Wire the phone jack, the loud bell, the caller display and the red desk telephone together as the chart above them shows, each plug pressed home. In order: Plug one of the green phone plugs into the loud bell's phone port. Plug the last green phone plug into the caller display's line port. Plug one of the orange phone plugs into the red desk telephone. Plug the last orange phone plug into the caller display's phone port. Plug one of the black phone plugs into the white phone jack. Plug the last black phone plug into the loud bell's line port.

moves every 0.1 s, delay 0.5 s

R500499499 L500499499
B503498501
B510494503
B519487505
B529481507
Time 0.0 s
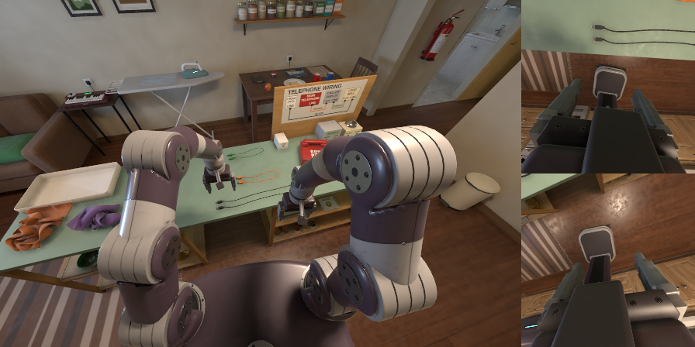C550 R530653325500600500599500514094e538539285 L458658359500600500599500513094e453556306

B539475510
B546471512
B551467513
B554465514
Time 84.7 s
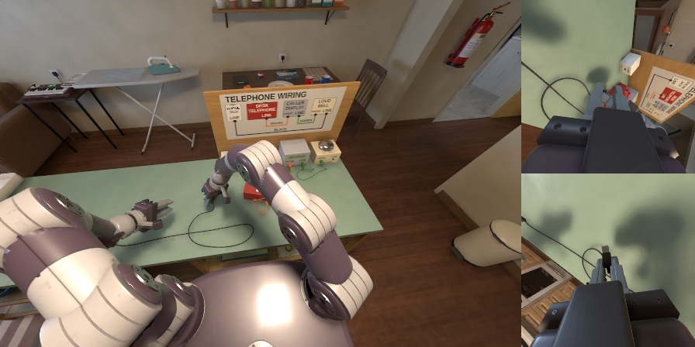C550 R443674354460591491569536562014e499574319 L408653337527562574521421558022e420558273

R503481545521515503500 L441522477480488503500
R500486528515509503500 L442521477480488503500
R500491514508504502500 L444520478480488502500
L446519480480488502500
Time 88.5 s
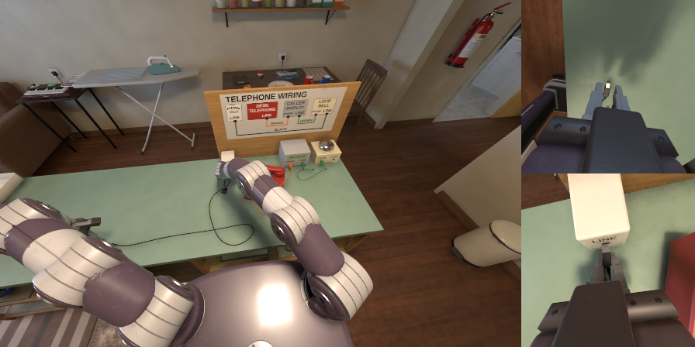C550 R456687404492582557599499514014e495599327 L334682309499600500484500599022e385582284

R499499517
R498499519 L500500503
hold
L500501504499500500500
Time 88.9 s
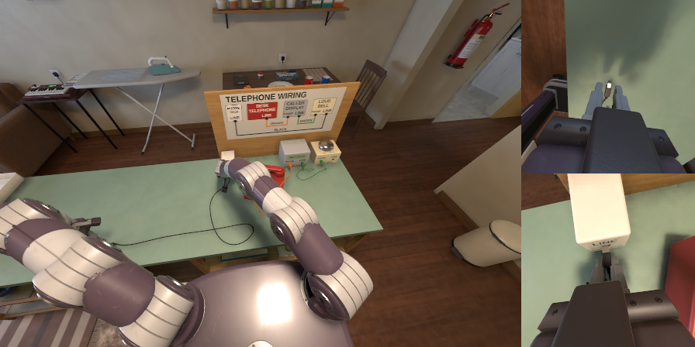C550 R456687407492583556599499515014e495601329 L334681310499600500484499599022e385582286

R498498518
hold
hold
hold
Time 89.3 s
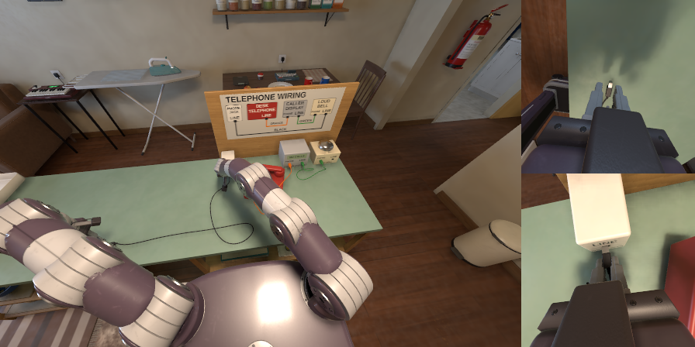C550 R456687408493583555599498515015e495603331 L334681311499600501484499599022e384582287

R499498515
R500498513
R500498508
R500497503
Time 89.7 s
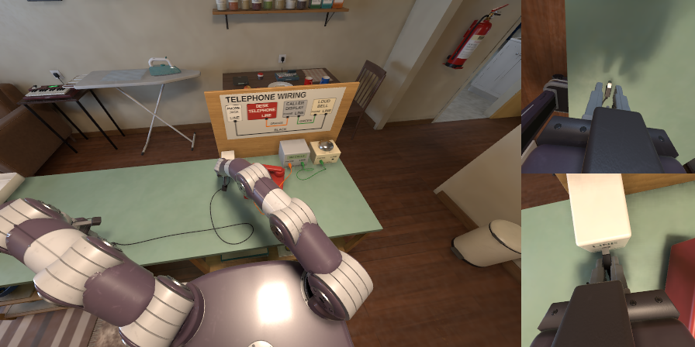C550 R456687408493583555599499515014e495603331 L334681311499600500484500599022e384583287

R501497497
R501497492
R502498487
R502499485
R502499488
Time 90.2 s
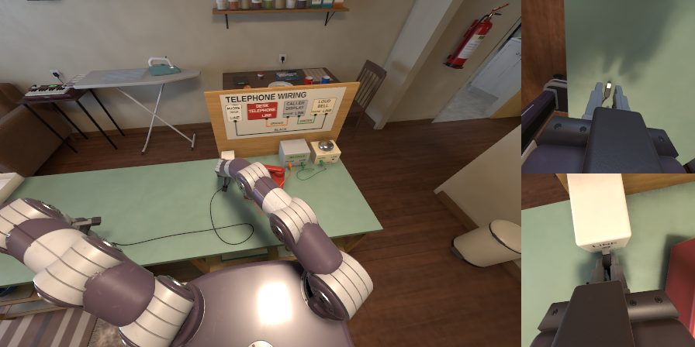C550 R456687407493583555599499515014e496602330 L334681310499600500484500599022e385582286

R502500492
hold
R502499498
hold
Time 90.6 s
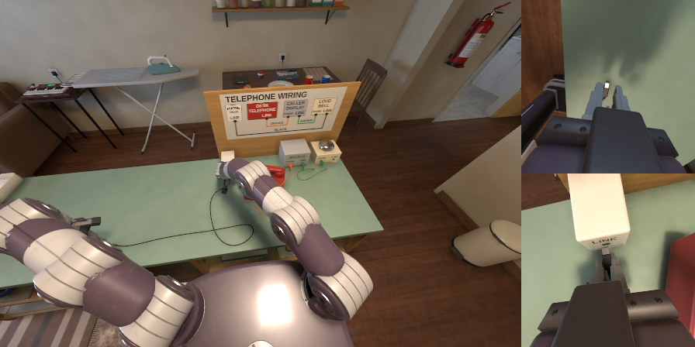C550 R456687403492582557599499514014e495598326 L334682309499600500484500599022e385582284

hold
R501499499
hold
hold
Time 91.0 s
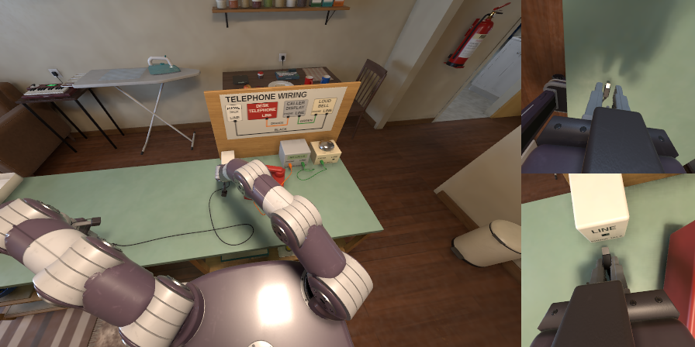C550 R456687400492582557599499514014e495596325 L334682309499600500484500599022e385582284

hold
R502498505499500501500
R503498510
R502499509
R500499506500500500500
R500498505
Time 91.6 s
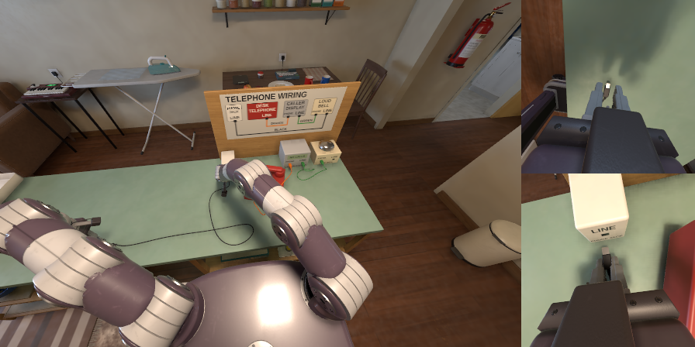C550 R457687400492582557599499514014e495596325 L334682309499600500484500599022e385582284

R501498505
R501499506
R500499507
R500499508
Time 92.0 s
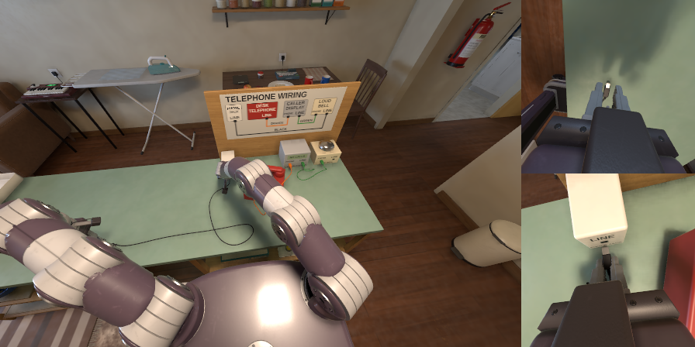C550 R457687404492582556599500514014e496597327 L334681309499600500484500599022e385582284

R500499509
R500499508
R500498508
hold
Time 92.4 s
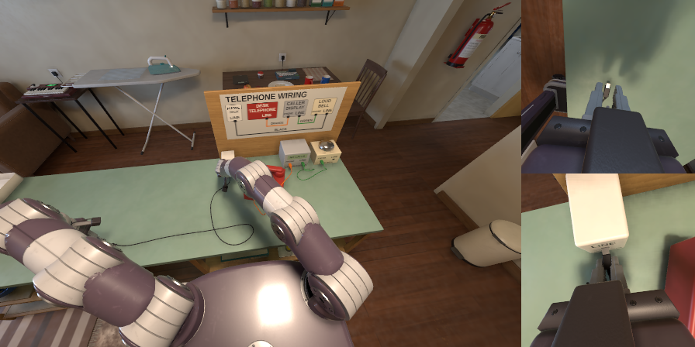C550 R457687407492583556599500514014e496600328 L334681309499600500484500599022e385582284

hold
hold
R501498501 L502505501
R501498498501500501515 L502511502
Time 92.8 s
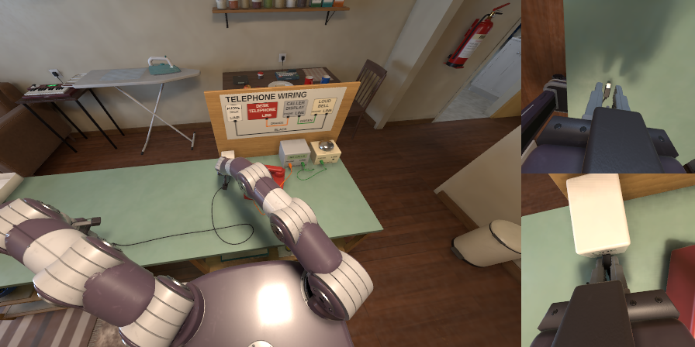C550 R456687409492583555599500514014e496603330 L334681309499600500484500599022e385582285

R501498498501500501511 L502517502500500499500
L502519501
R501498498500500500500 L503517499
R501498498 L502513499
R502494497 L502508500
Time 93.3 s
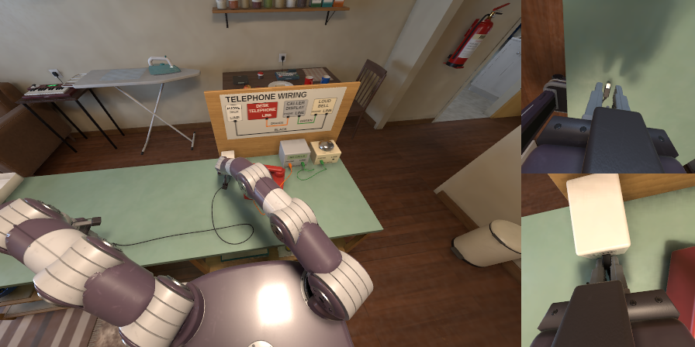C550 R456687410492583555599500514014e496603330 L334682310499600500484500599022e384583285

R502488496 L502504500501499500478
R503480493
R503472490 L501500499500500500500
R502467487
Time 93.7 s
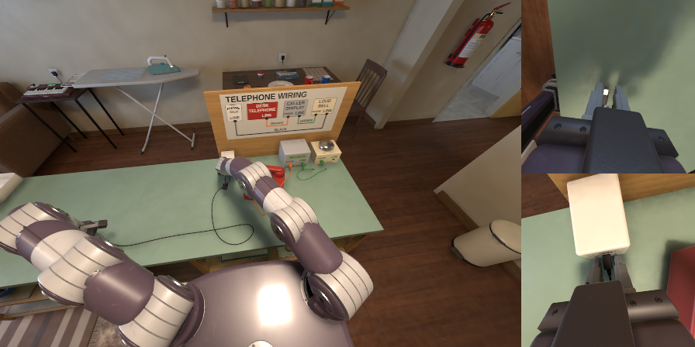C550 R456686409491583556599501514025e496602329 L335690310500600500484501599022e383589286

R501467484500500501505 L501498499
R496471476499497505500 L501494499
R491474468498495509497 L501491500
R490482470497494510500 L503490501
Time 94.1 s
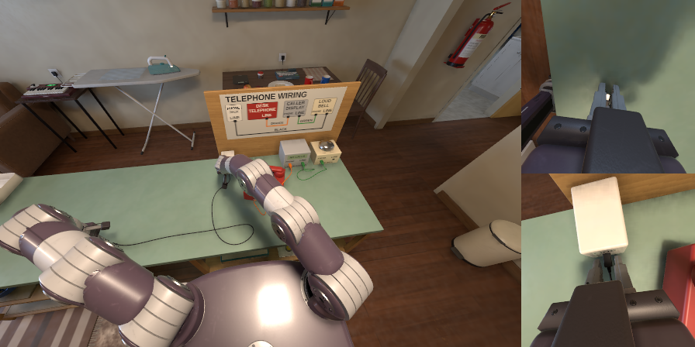C550 R457682407491583556599501514025e497597328 L335693310501600500483500599012e382590286

R490490475497495510500 L504490502501501501500
R490496479497495509500 L505490503501502501500
R490496479497495509500 L506490502501502500500
R491495480498495509500 L506490502501502500500
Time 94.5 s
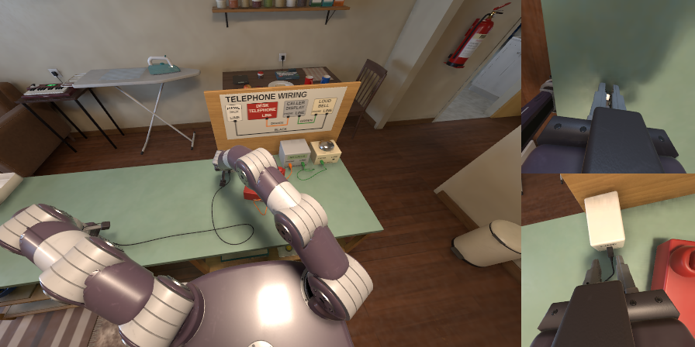C550 R456669401488582556599504516030e499582323 L335693310501600500484500599012e383590286

R490494478498495511500 L508490503502503500500
R484491462495491517500 L522486510504508500500
R478489445491486523500 L539481517508513500500
R476489432487483526500 L551479522510517499500
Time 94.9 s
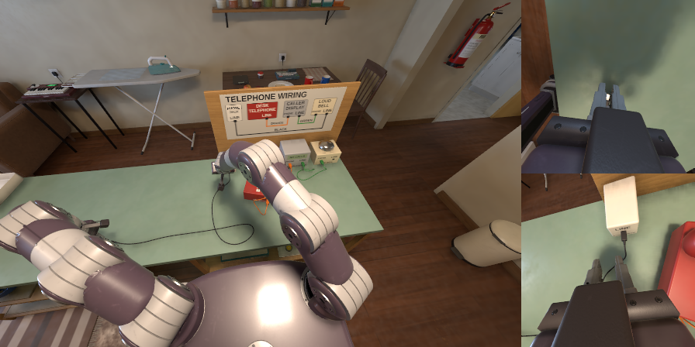C550 R452664391474581552596516522027e501573319 L336689311500600501485499599012e384587286

R476487433487484526500 L555479523511520498500
R476486437486485525500 L556480524512521498500
R478486443486486522500 L556480524512520497500
R484489456489489517500 L556480524511520496500
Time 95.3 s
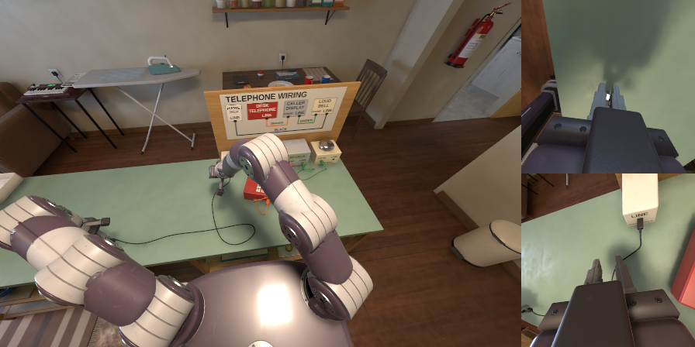C550 R446661381455576547589534530027e503566317 L341685314499600504491496600012e387581286

R491491471492492512500 L557480524511521495500
R497495485 L558481524511521494500
L559481525511520493500
R500499499499499501500 L558481526510520492500
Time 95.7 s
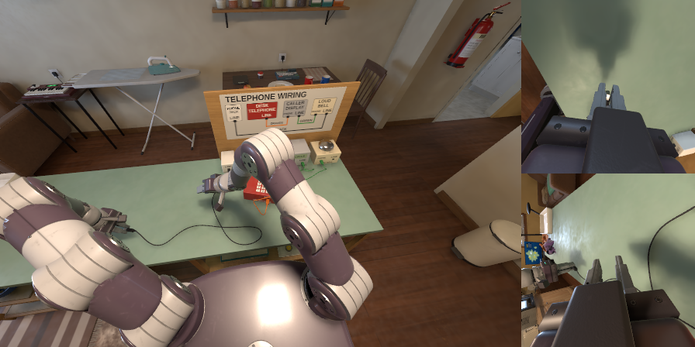C550 R435656354423560521563568538027e503562314 L362676324503598519518481596012e398567287

L557482525510521492500
L555482523509520492500
L551483519508518492500
L539486514506514493500
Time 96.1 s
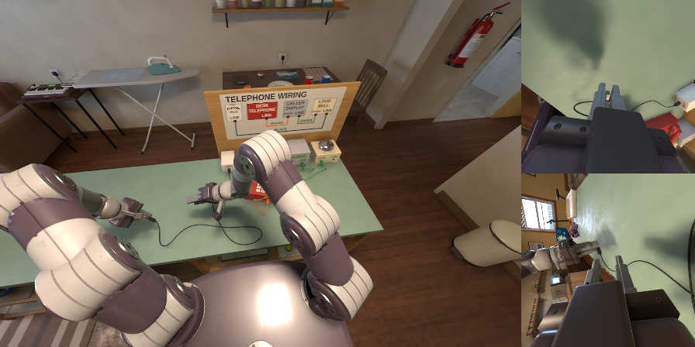C550 R430652341412547505546581535027e502564314 L385669334515594531543465583012e409560287

L526491509504509495500
L514495504502504497500
hold
hold
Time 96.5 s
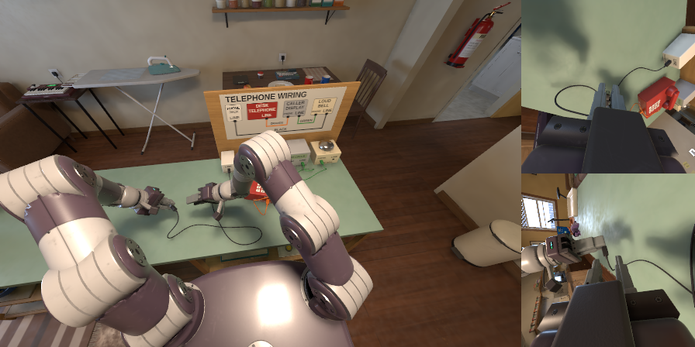C550 R430653341412547504545582535027e502564314 L409662344534587536560451563012e417558290

hold
hold
hold
hold
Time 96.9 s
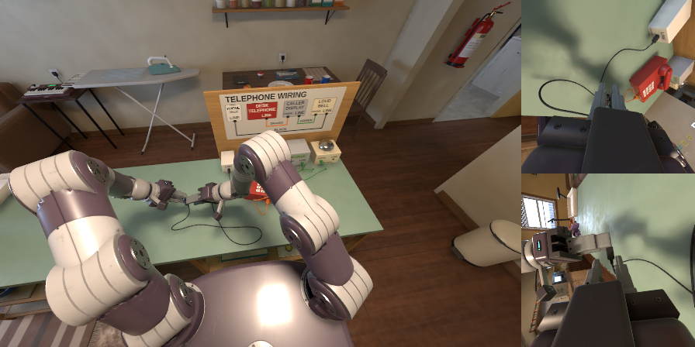C550 R430652341412547504545582535027e502564314 L420658349545582535565443551012e420557292

hold
hold
hold
B500496500
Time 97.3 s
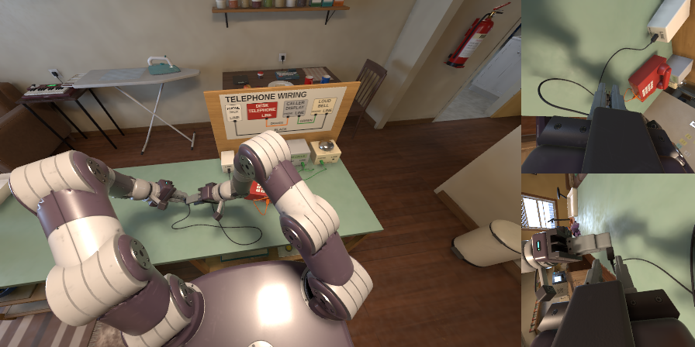C550 R430652341412547504545582535027e502564314 L421658349545582535564443551012e420557292

B500483500
B500467500
B500456500
B500452500
B500458501
